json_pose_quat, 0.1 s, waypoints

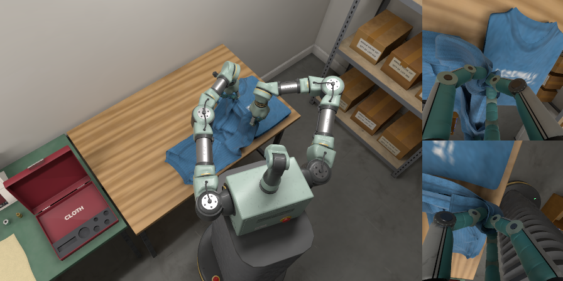R 455 -168 994, 0 0 -100, -100 -9 0, 14, tips 0 -18 143, -8 -5 140, -16 8 143. L 643 -95 1000, 17 -12 -98, 89 -41 21, 12, tips 0 -5 144, 15 -10 143, -15 -11 144. Base. Camera -367 371 2445, 47 -17 -87, -31 -95 2
{"right": {"position": [0.455, -0.168, 0.994], "rotation": [0.002, 0.739, -0.673, 0.001], "gripper": 0.014, "thumb": [0.000, -0.018, 0.143], "index": [-0.008, -0.005, 0.140], "middle": [-0.016, 0.008, 0.143]}, "left": {"position": [0.643, -0.095, 1.000], "rotation": [0.097, 0.840, 0.533, 0.041], "gripper": 0.012, "thumb": [0.000, -0.005, 0.144], "index": [0.015, -0.010, 0.143], "middle": [-0.015, -0.011, 0.144]}, "base": [0.000, 0.000, 0.000]}

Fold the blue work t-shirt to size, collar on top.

{"right": {"position": [0.454, -0.167, 0.995], "gripper": 0.018, "thumb": [0.000, 0.002, 0.132], "index": [-0.030, -0.018, 0.117], "middle": [0.011, -0.006, 0.124]}, "left": {"position": [0.642, -0.093, 1.000], "rotation": [0.097, 0.839, 0.533, 0.040], "gripper": 0.018, "thumb": [0.000, -0.026, 0.127], "index": [-0.011, 0.006, 0.125], "middle": [0.012, 0.007, 0.123]}, "base": [0.001, 0.000, 0.000]}
